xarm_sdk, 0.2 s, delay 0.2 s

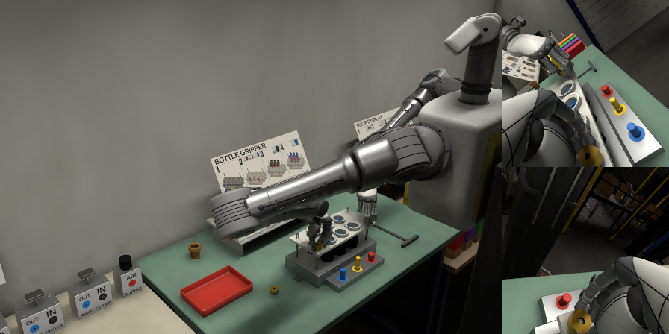R 400 -133 146, 0 -1 -100, -66 75 0, 21, tips 15 31 134, 26 70 135, 6 67 134, -11 45 62. L 400 124 147, 1 1 -100, -4 100 0, 22, tips 15 -30 134, 25 -68 135, 6 -68 135, -11 -45 62. Base. Camera -432 1122 1016, 69 -59 -42, -66 -75 -1
right.set_servo_cartesian([399.9, -133.3, 145.5, -179.8, -0.3, -138.4])
right.set_gripper_position(173)
right.move_thumb(15.3, 30.8, 133.8)
right.move_index(26.2, 69.5, 134.9)
right.move_middle(6.5, 66.6, 134.3)
right.move_ring(-10.6, 44.5, 62.1)
left.set_servo_cartesian([399.7, 123.7, 147.4, 179.7, 0.6, -177.8])
left.set_gripper_position(178)
left.move_thumb(15.2, -30.1, 134.3)
left.move_index(25.1, -68.2, 135.0)
left.move_middle(5.9, -67.9, 135.1)
left.move_ring(-11.1, -45.0, 61.7)
base.move(0.0, 0.0, 0.0)

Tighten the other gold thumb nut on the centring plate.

right.set_servo_cartesian([398.5, -134.8, 145.8, -180.2, 0.0, -167.5])
right.set_gripper_position(52)
right.move_thumb(16.3, 47.6, 128.9)
right.move_index(24.9, 62.9, 133.1)
right.move_middle(6.4, 61.9, 132.4)
right.move_ring(-11.6, 46.8, 60.3)
left.set_servo_cartesian([400.1, 123.3, 147.5, 180.1, 0.0, -225.3])
left.set_gripper_position(55)
left.move_thumb(16.3, -48.9, 129.1)
left.move_index(24.8, -60.5, 132.4)
left.move_middle(6.0, -60.5, 132.7)
left.move_ring(-11.1, -45.9, 60.4)
base.move(-0.1, 0.0, 0.0)
